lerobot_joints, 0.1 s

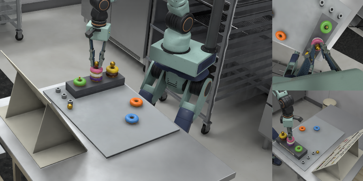R joints 11 20 -9 103 4 57 -47, 472 -149 141, 0 0 -100, 43 -91 0, 22. Torso joints 343. Base. Camera 1871 941 1098, -72 -45 -52, -57 81 9
{"j1.pos": 11.2, "j2.pos": 20.2, "j3.pos": -9.1, "j4.pos": 103.3, "j5.pos": 3.6, "j6.pos": 56.8, "j7.pos": -46.8, "grip.pos": 16, "t1.pos": 343.1, "forward.pos": 0.0, "left.pos": 0.0, "turn_left.pos": 0.0}

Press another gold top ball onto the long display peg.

{"j1.pos": 11.2, "j2.pos": 20.3, "j3.pos": -9.0, "j4.pos": 103.6, "j5.pos": 3.6, "j6.pos": 56.3, "j7.pos": -46.8, "grip.pos": 28, "t1.pos": 342.9, "forward.pos": -0.1, "left.pos": 0.0, "turn_left.pos": 0.0}
